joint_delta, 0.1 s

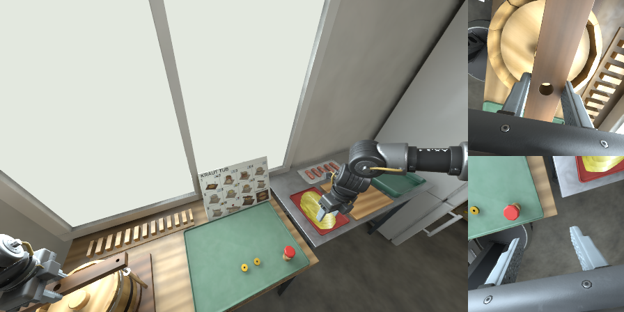R joints 105 41 -124 107 -64 3 -50, 498 -319 312, 1 -1 -100, 40 -92 1, 63. L joints 95 104 -110 138 -80 -12 65, 204 515 295, 0 -1 -100, 85 53 0, 40. Torso joints 934. Base. Camera 134 9 862, 78 7 -62, 9 -100 0

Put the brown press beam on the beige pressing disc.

R499499500498500500499500 L436503509483552473472490 B500500500
